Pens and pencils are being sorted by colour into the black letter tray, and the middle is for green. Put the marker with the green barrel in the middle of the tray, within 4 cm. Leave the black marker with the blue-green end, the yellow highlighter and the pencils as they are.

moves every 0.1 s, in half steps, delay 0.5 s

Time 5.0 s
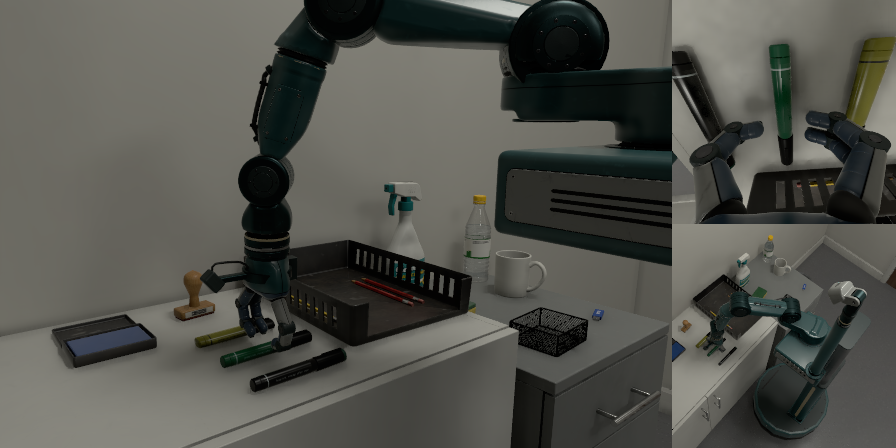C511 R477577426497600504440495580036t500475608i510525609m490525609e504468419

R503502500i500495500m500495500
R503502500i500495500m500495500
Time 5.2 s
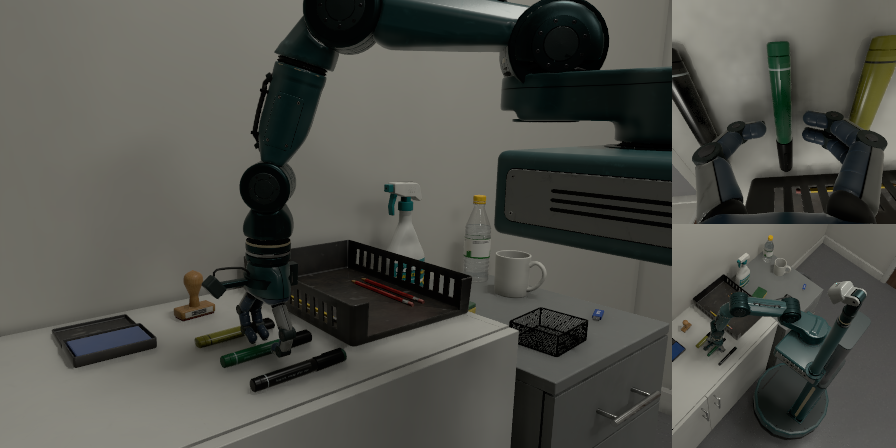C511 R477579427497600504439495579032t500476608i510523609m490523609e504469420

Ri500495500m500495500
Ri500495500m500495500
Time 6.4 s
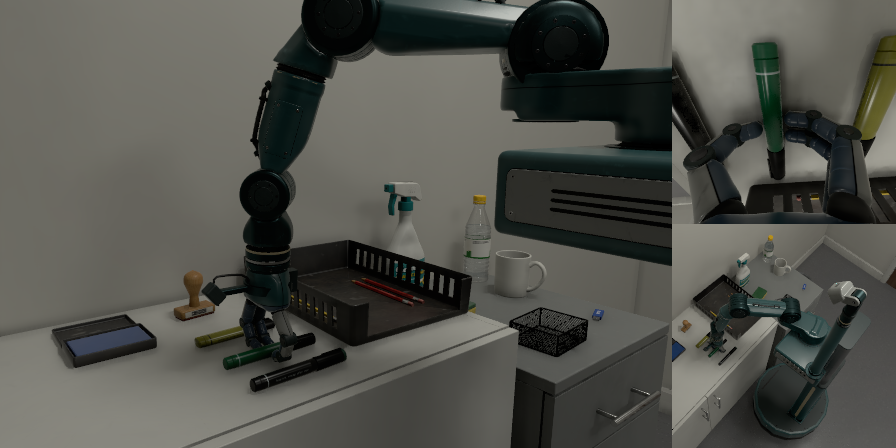C511 R477580427497600504439495579019t500473608i510506609m490506609e504472420

R504450499499532499500t500506500
R503466500499524499500t500506500
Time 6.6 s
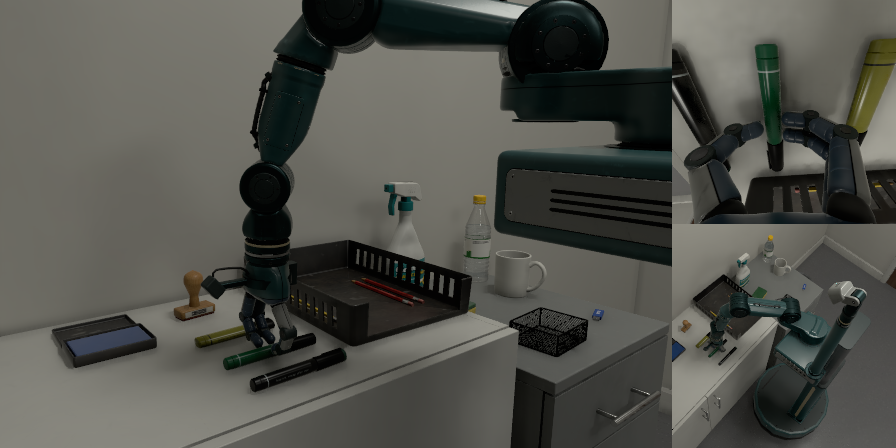C511 R477577426497600505439494579015t500476608i510505609m490505609e504469420

Rt500505500
Rt500505500
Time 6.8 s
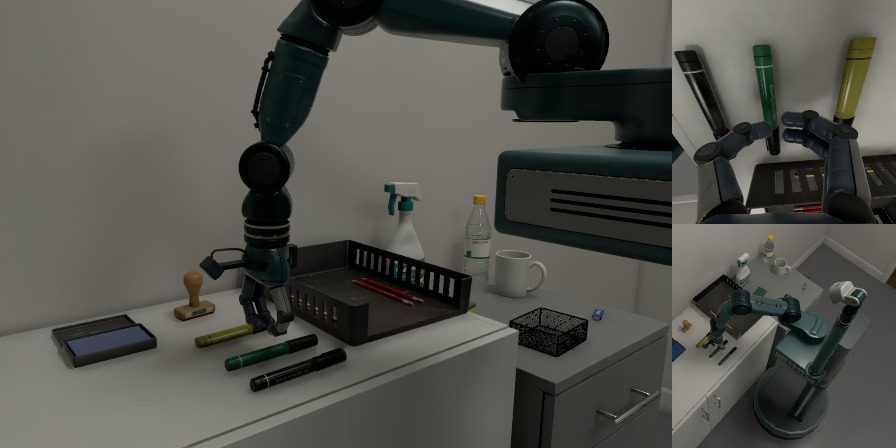C511 R477572426497600505440494580008t500482608i510504609m490504609e506464419

Rt500505500
Rt500501499i500499499m500499499
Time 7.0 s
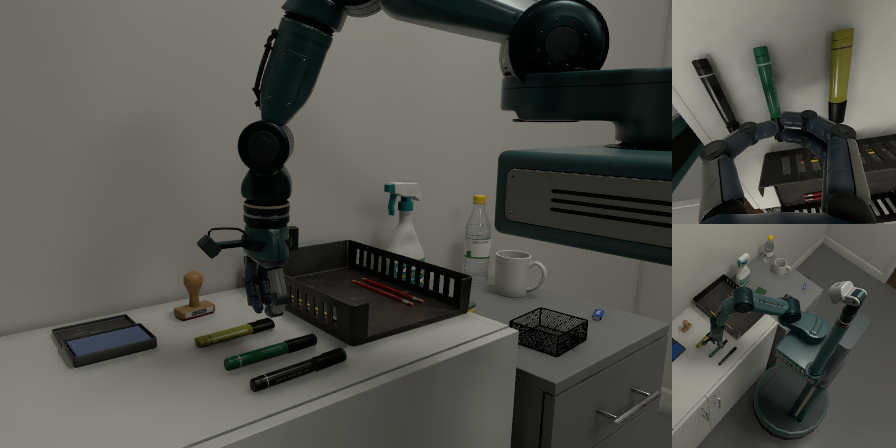C511 R477564426497600505452494588002t500487608i510503609m490503609e507459419

Rt500502498i500497498m500497498
Rt500503498i500496498m500496498
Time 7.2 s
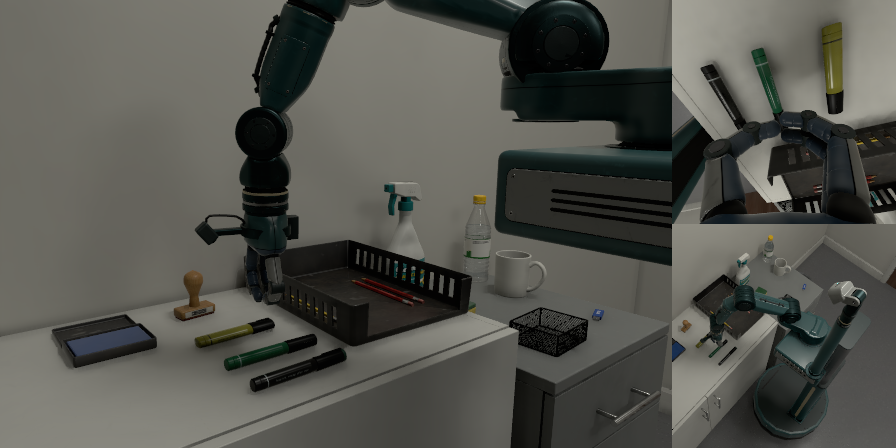C511 R477561426498600505459495591000t500490608i510503609m490503609e508456419

R501502499t500499499i500501499m500501499
R503506497500498500500t500489501i500514501m500514501
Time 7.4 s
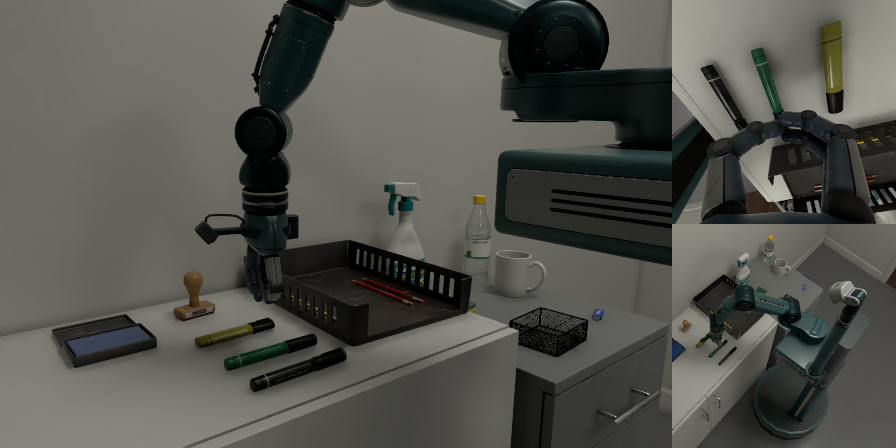C511 R477561426498600505459495591000t500493608i510503609m490503609e509455419

R504510496501494501500t500480501i500523501m500523501
R503514494501492501500t500480502
R503516494500492500500t500486501i500515500m500515500
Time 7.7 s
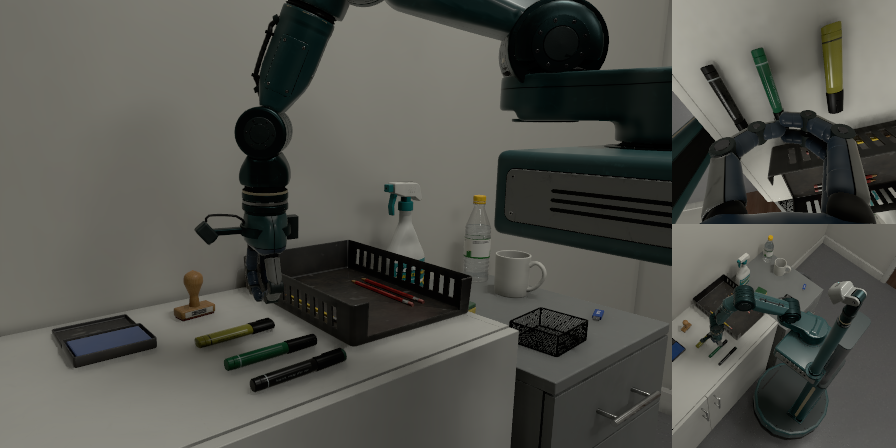C511 R477561426498600505459495591000t500494608i510503609m490503609e508456419

R504516493499492501500
R504514493499492501500
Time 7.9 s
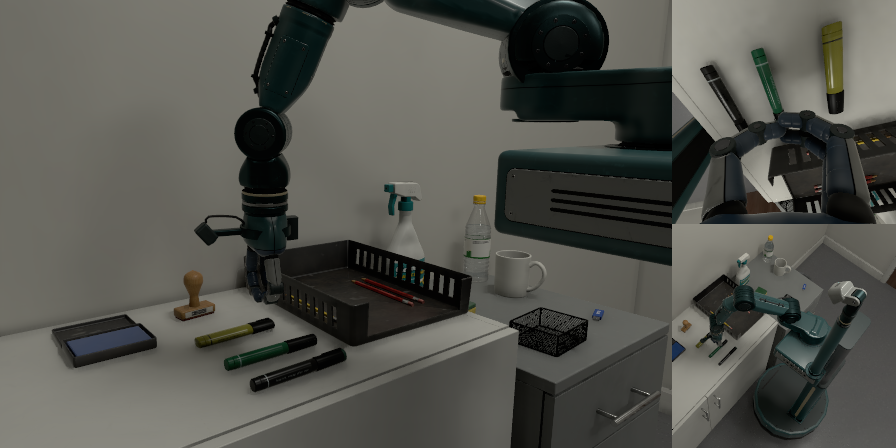C511 R477562426498600505459495591000t500494607i510502608m490502608e508456419

R504514493500492500500i500502500m500502500
R504516493500492500500
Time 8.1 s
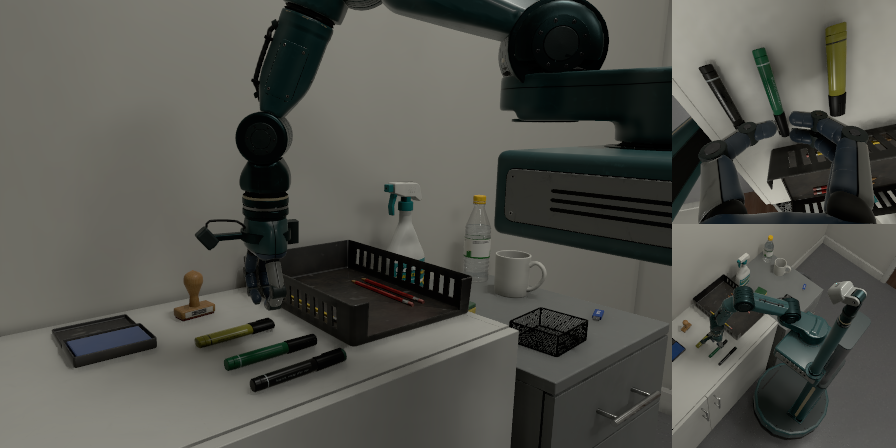C511 R477563426498600505457494590019t500482608i510515609m490515609e508457418

R503516494500492500500t500500499
R503516497500492500500
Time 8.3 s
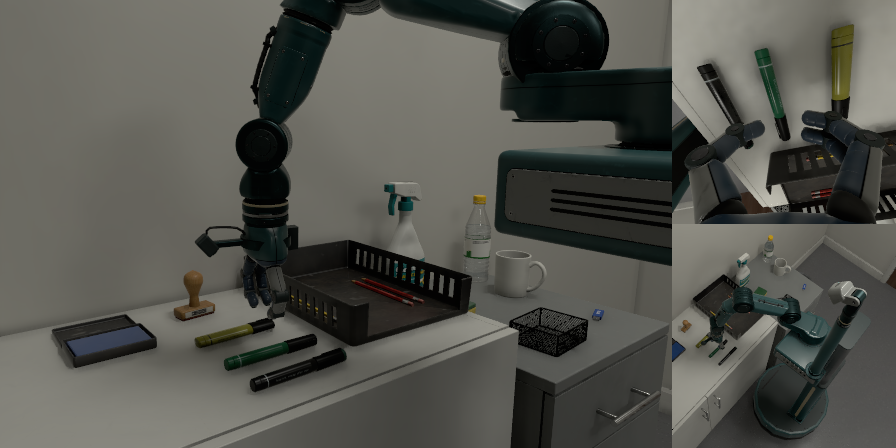C511 R477565425498600505455494589034t500475609i510523609m490523609e507458418

R503518500501492501500
R503516500501492501500
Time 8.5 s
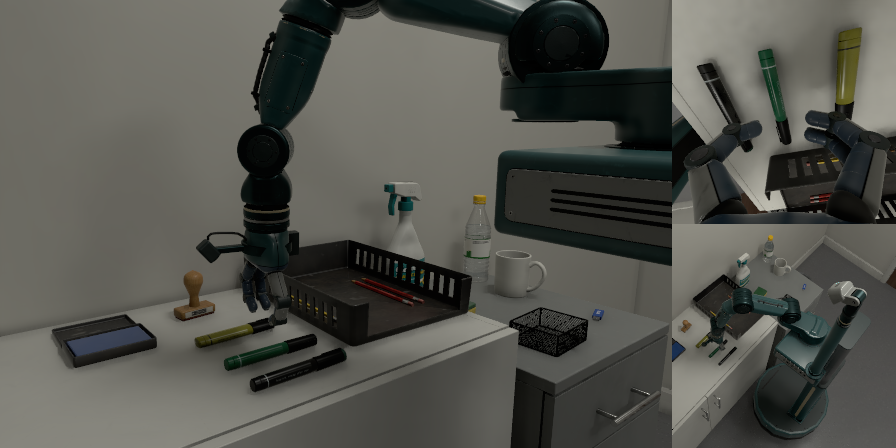C511 R477567425497600505451495587040t500472609i510526609m490526609e507459418

R503512497499494501500
R501510499499496501500
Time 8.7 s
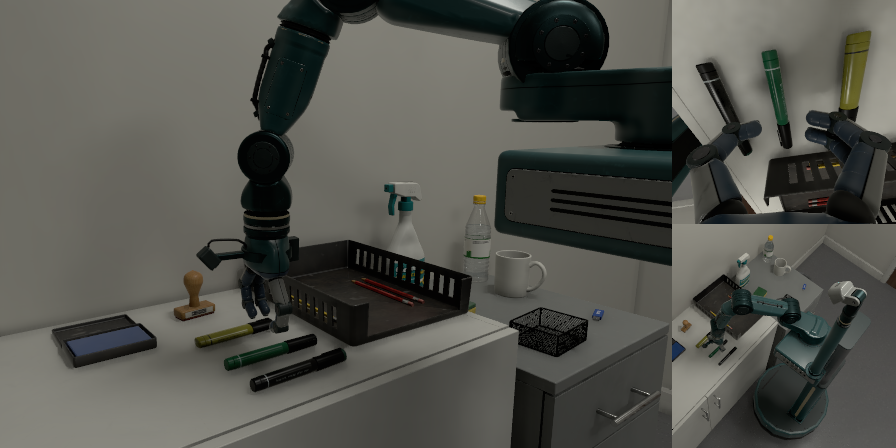C511 R478569424497600504449495586040t500472609i510526609m490526609e506461418

R503508500500498500500
hold
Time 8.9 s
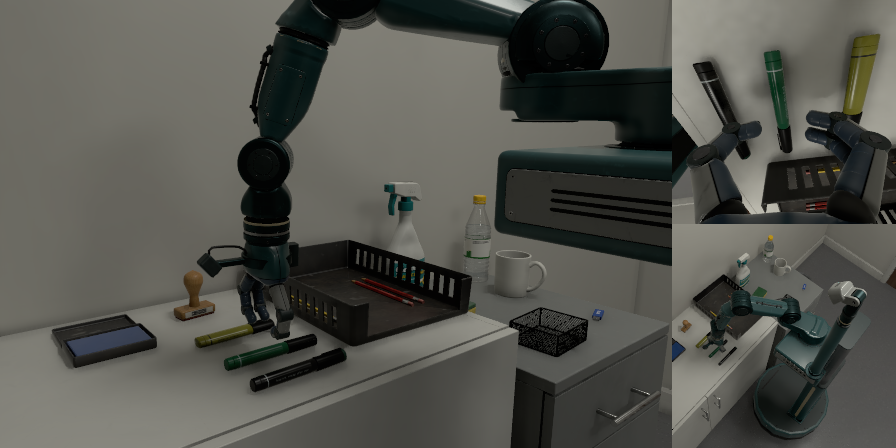C511 R478571424497600505446495584040t500472608i510526609m490526609e505462417

R503500500
hold
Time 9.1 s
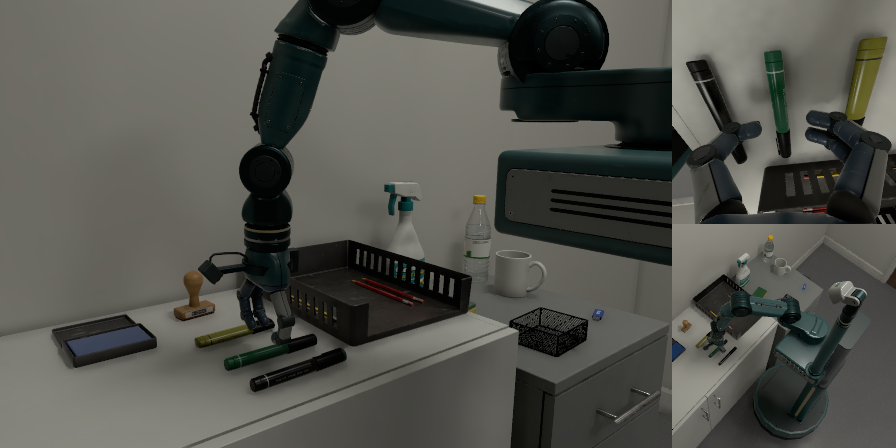C511 R478573424497600505444494582040t500472608i510526609m490526609e505464417

hold
R506504500500498500500t500503500i500497500m500497500
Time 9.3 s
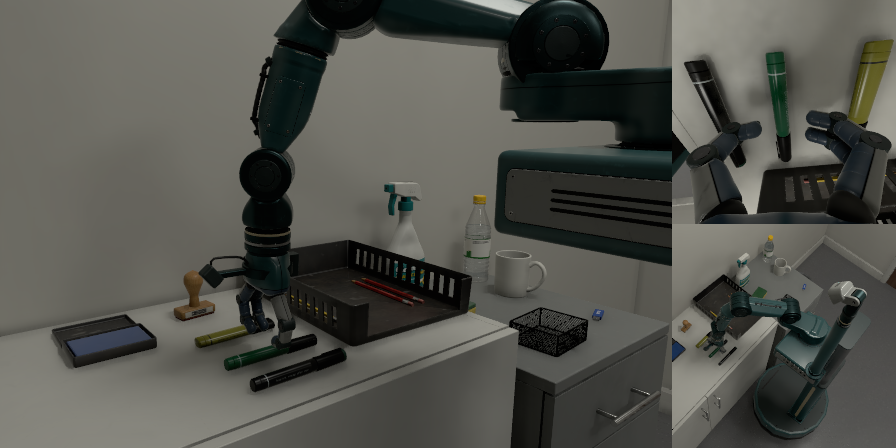C511 R478574424497600504443495582040t500472608i510526609m490526609e504465418

R508510500t500505500i500495500m500495500
R508514500500498500500t500505500
R507516501i500495500m500495500
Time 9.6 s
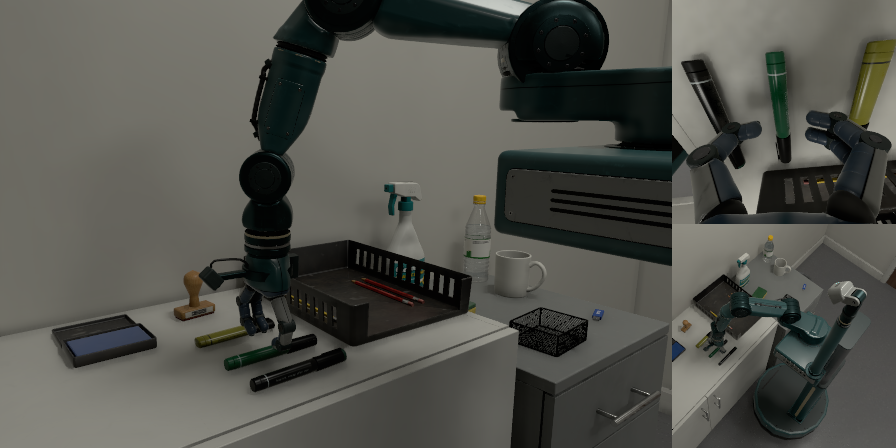C511 R478575424497600504443495582040t500472608i510526609m490526609e504466418

R504514501t500502500i500495500m500495500
R503512500t500502500i500495500m500495500
R501508499t500503500i500495500m500495500
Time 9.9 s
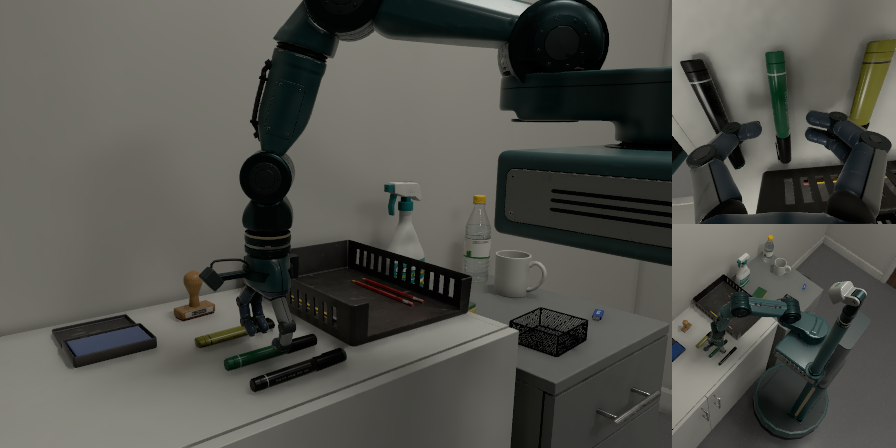C511 R478575424497600504442495581040t500472608i510526609m490526609e504466418

R503506500t500503500i500495500m500495500
R503504500t500504500i500495500m500495500
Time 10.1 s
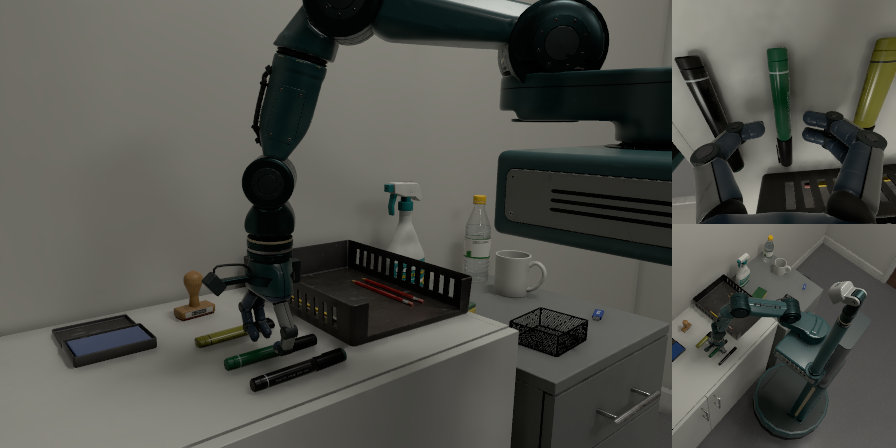C511 R478577424497600504442495581033t500476608i510523609m490523609e504467418

R503502500t500504500i500495500m500495500
Rt500504500i500495500m500495500
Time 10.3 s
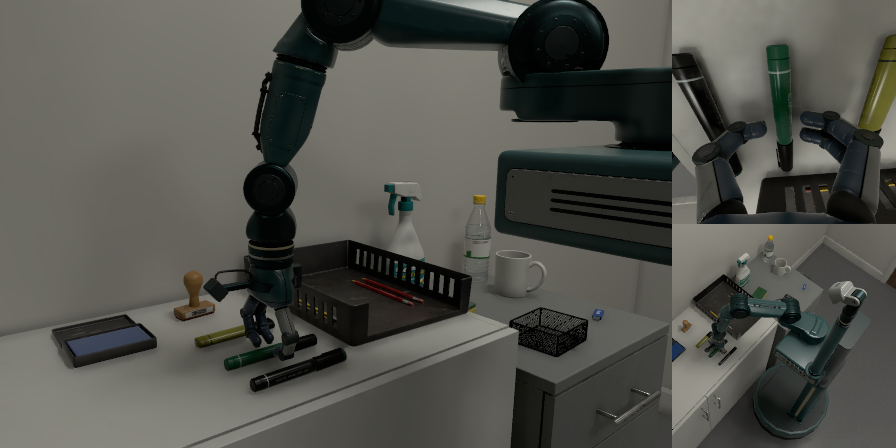C511 R479579424497600504441495581029t500477608i510520609m490520609e504469418

R503500500t500504500i500495500m500495500
Rt500499500i500499500m500495500
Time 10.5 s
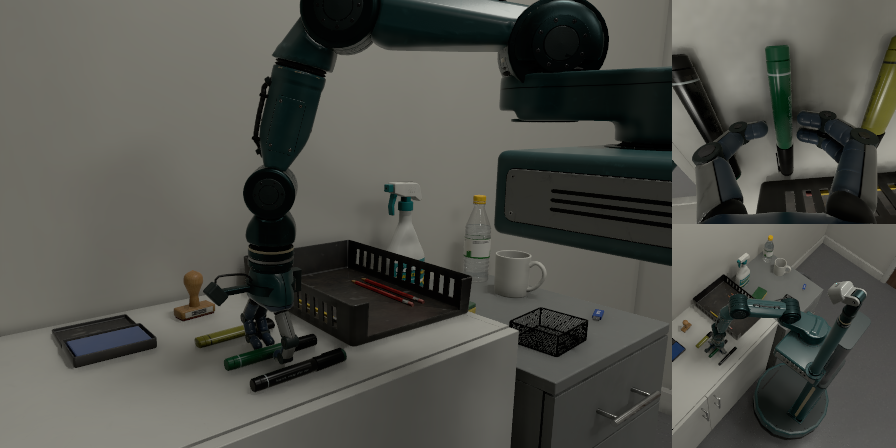C511 R479580424497600504441495581025t500478608i510518609m490518609e503470418

Rt500501499i500499499m500499499
Rt500503498i500498498m500498498
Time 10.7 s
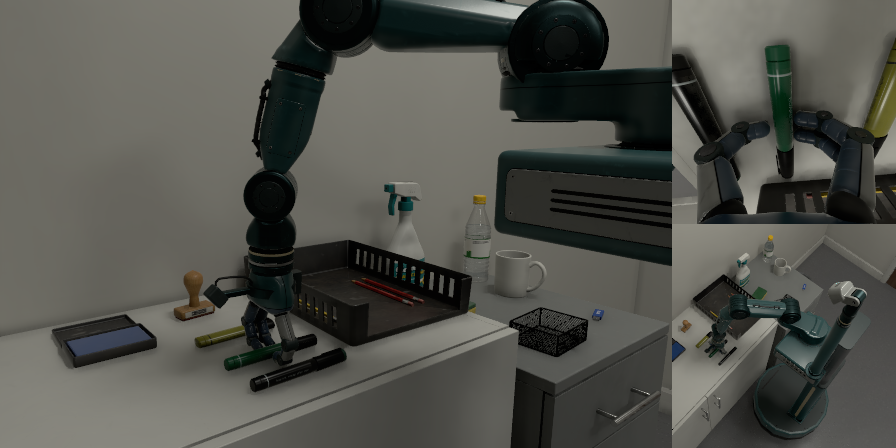C511 R479580424497600504441495581022t500480608i510516609m490516609e503471418

Rt500506497i500496498m500498498
Rm500497498
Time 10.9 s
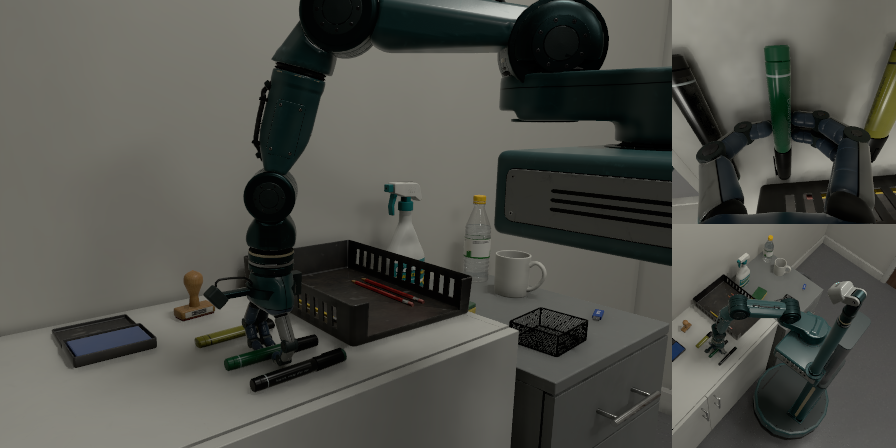C511 R479581424497600504441495581016t500482608i510512609m490512609e503471418

R503490497t500506497i500495498m500496498
R503480497499498501500t500506498m500495498
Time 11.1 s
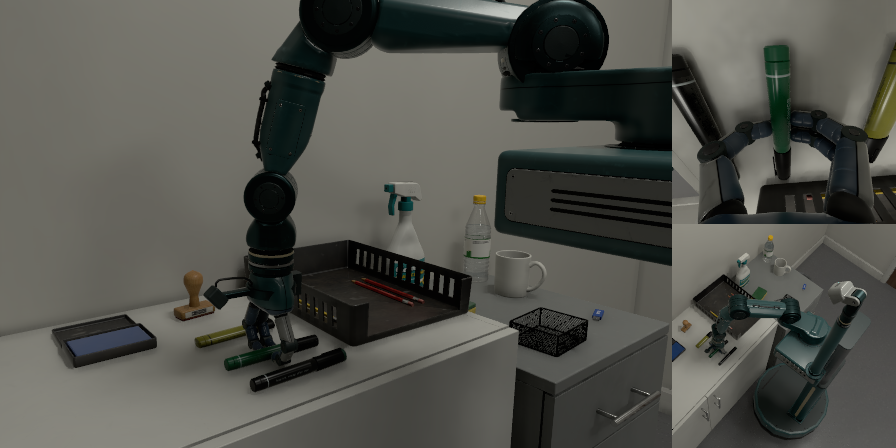C511 R479581424497600504441495581014t500483609i510511610m490511610e503471418

R504464499
R503450500500498500500
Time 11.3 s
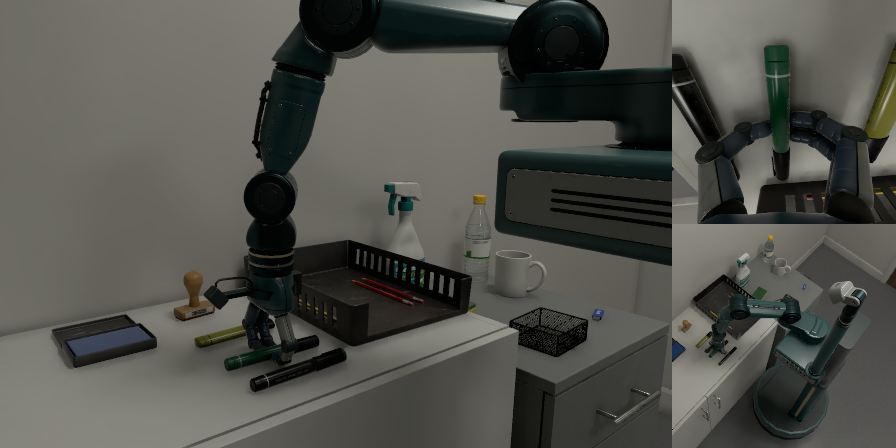C511 R479581424497600504441495581014t500482608i510511609m490511609e503471418

R503440500500486500500
R503438500500474500500
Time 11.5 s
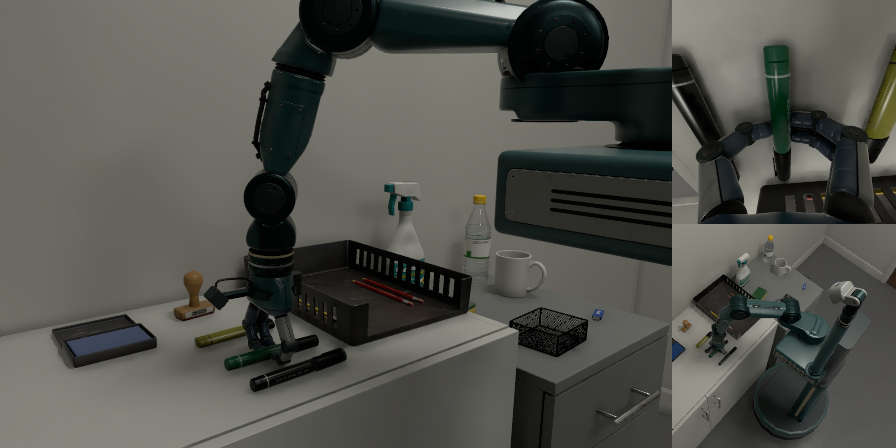C511 R479581424497600504441495581013t500483608i510511609m490511609e503471418

R503444500500470500500
R503456500500470500500
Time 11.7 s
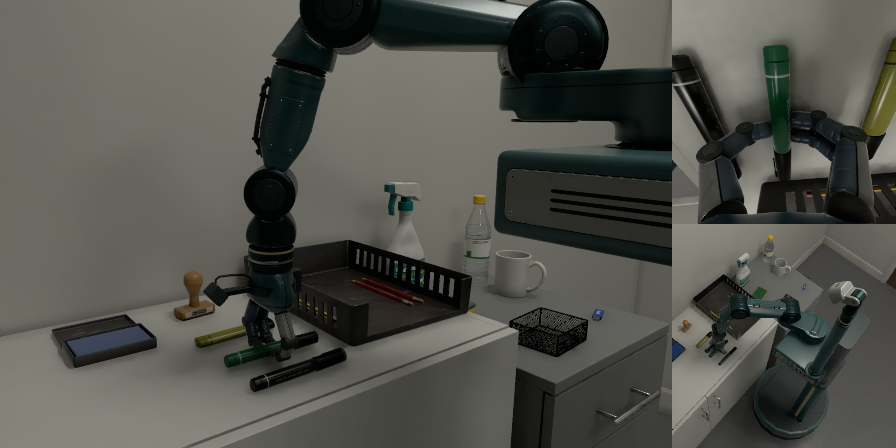C511 R479579424497600504441495581013t500484607i510511609m490511609e503469418

R503476500500482500500
R503492500
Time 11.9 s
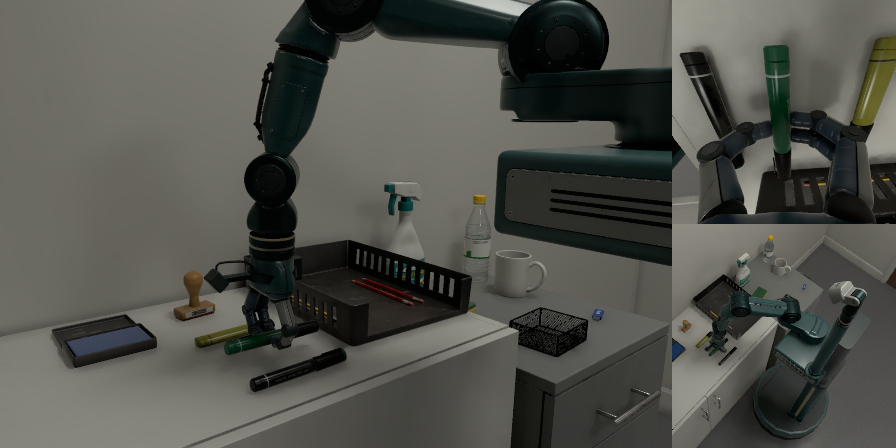C511 R479574424497600504440495580013t500484608i510511609m490511609e505465418

hold
hold
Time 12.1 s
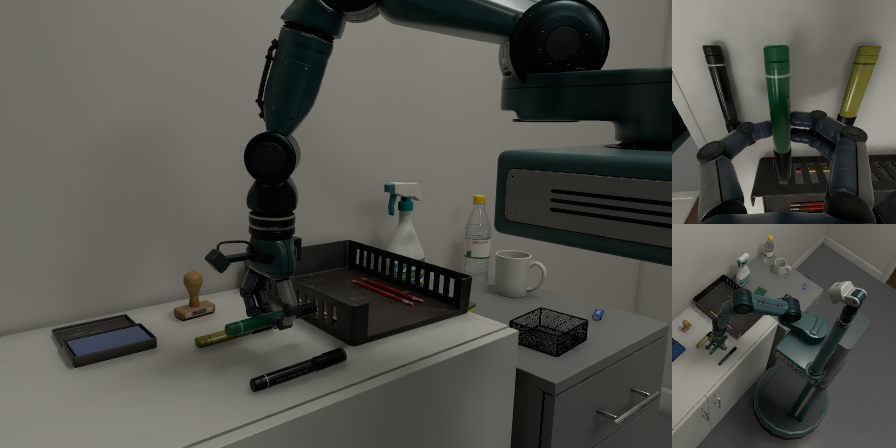C511 R479569424496600504435495576013t500484608i510511609m490511609e507459418

R511490517500488500500
R521482538500476500500
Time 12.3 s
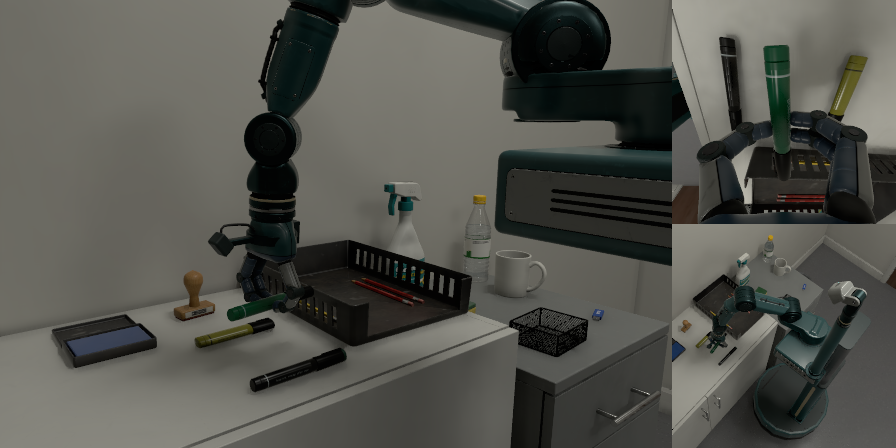C511 R479562424495600503425495566013t500484608i510511609m490511609e509455418

R531478562499464499500
R538480578499456499500
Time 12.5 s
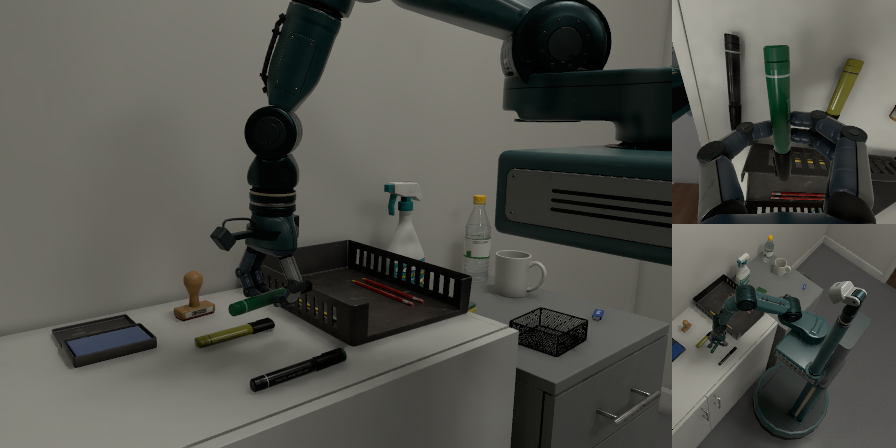C511 R479562424495600503424495564013t500484608i510511609m490511609e510454418

R542486585500452500500
R542490585501450499500
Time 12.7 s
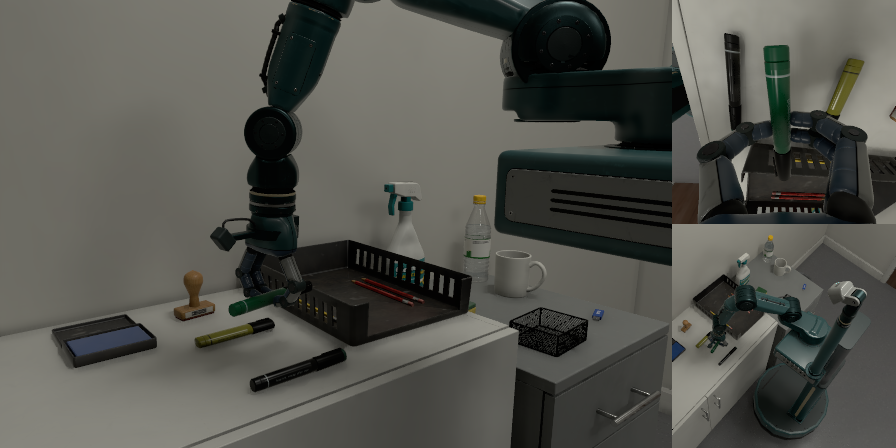C511 R479562424495600503424495564013t500484608i510511609m490511609e510454418

R541494584501450499500
R541500584501450499500
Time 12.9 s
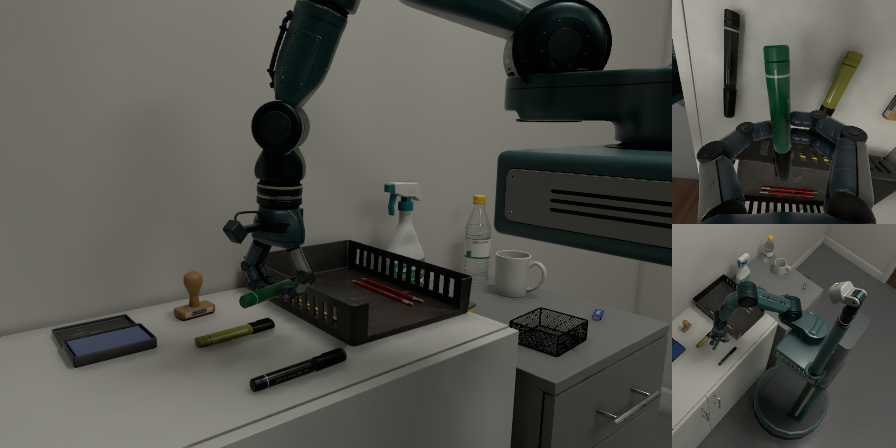C511 R481559429495600502416495554013t500484608i510511609m490511609e512453421

R541508586500450500500
R542514585500450500500
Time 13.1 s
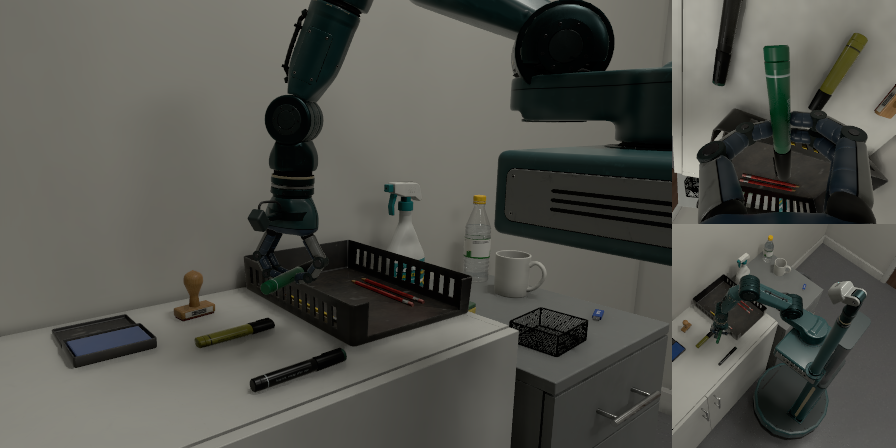C511 R485557438496600501408496539013t500484608i510511609m490511609e516452428

R542522582501450499500
R539530579501450499500
